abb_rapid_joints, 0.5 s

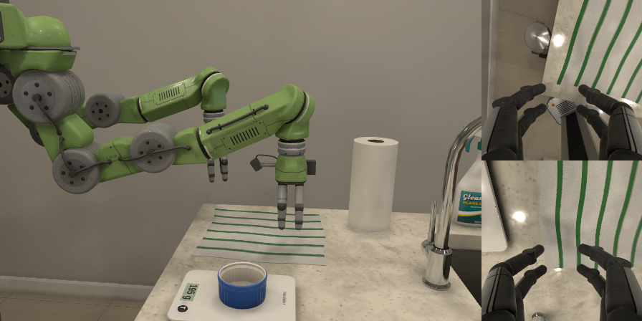R joints 40 19 74 21 119 148 36, 483 -531 90, 1 -1 -100, 71 70 0, 52, tips 19 -34 147, 18 33 147, -18 33 147, -18 -33 147. L joints -43 42 55 13 128 137 -130, 510 -206 114, 4 -3 -100, -53 -85 0, 50, tips 18 33 146, 18 -33 147, -18 -33 147, -18 33 147. Torso joints 693. Camera -165 -1172 456, 60 76 -25, 79 -62 0
T_ROB_R: MoveAbsJ [39.5,19.4,74.0,20.7,119.5,148.4,35.6], vmax, fine, tool0;
T_ROB_R: g_MoveTo 51.7;
T_ROB_R: Set_thumb [18.8,-34.4,146.5];
T_ROB_R: Set_index [18.4,33.3,146.7];
T_ROB_R: Set_middle [-18.4,32.6,146.8];
T_ROB_R: Set_ring [-18.4,-33.3,146.7];
T_ROB_L: MoveAbsJ [-43.4,42.0,55.0,13.1,128.2,136.6,-130.1], vmax, fine, tool0;
T_ROB_L: g_MoveTo 49.9;
T_ROB_L: Set_thumb [18.4,33.1,146.5];
T_ROB_L: Set_index [18.4,-32.8,146.6];
T_ROB_L: Set_middle [-18.4,-32.7,146.6];
T_ROB_L: Set_ring [-18.4,32.7,146.6];
Set_torso [693.0];

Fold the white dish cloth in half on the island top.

T_ROB_R: MoveAbsJ [30.5,33.2,49.5,28.2,126.0,139.4,54.8], vmax, fine, tool0;
T_ROB_R: g_MoveTo 50.4;
T_ROB_R: Set_thumb [18.8,-33.4,146.5];
T_ROB_R: Set_index [18.4,32.3,146.7];
T_ROB_R: Set_middle [-18.4,33.6,146.8];
T_ROB_R: Set_ring [-18.4,-32.3,146.7];
T_ROB_L: MoveAbsJ [-50.0,40.3,47.2,18.2,134.5,126.6,-129.1], vmax, fine, tool0;
T_ROB_L: g_MoveTo 50.3;
T_ROB_L: Set_thumb [18.4,33.5,146.8];
T_ROB_L: Set_index [18.4,-32.7,146.9];
T_ROB_L: Set_middle [-18.4,-32.7,146.9];
T_ROB_L: Set_ring [-18.4,32.7,146.9];
